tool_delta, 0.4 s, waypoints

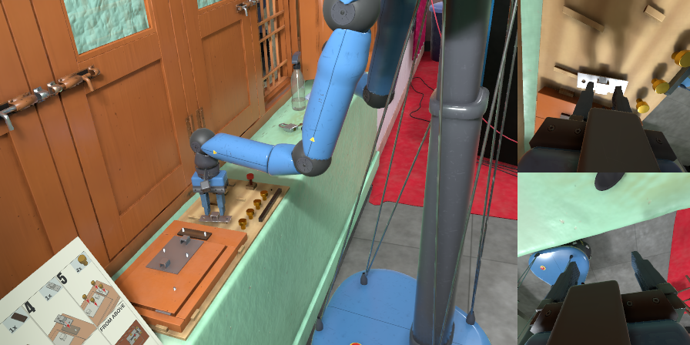R 234 658 1740, 0 100 0, 47 0 88, 94. L -198 739 1176, 1 100 0, 98 -1 -18, 35. Base. Camera 791, -4 47 88, 100 9 0

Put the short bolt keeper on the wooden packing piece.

R500500500 L501497515500500500500 B500500500
